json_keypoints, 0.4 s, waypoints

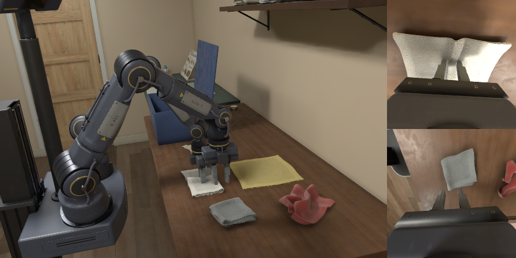R 500 -145 162, 0 0 -100, 100 -1 0, 30. L 496 153 19, 0 0 -100, 0 -100 0, 26. Base. Camera 231 -1137 711, 18 93 -33, 97 -21 -8
{"right": {"points": [499.6, -144.9, 282.1, 474.7, -144.9, 162.1, 524.5, -145.3, 162.1]}, "left": {"points": [496.5, 153.2, 138.6, 496.3, 129.9, 18.7, 496.4, 175.8, 18.5]}, "base": [0.0, 0.0, 0.000]}

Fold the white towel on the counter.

{"right": {"points": [499.7, -145.3, 281.8, 474.8, -145.3, 161.8, 524.6, -145.6, 161.8]}, "left": {"points": [496.0, 152.2, 135.4, 495.5, 133.4, 15.3, 495.9, 172.3, 15.5]}, "base": [0.0, 0.2, 0.000]}
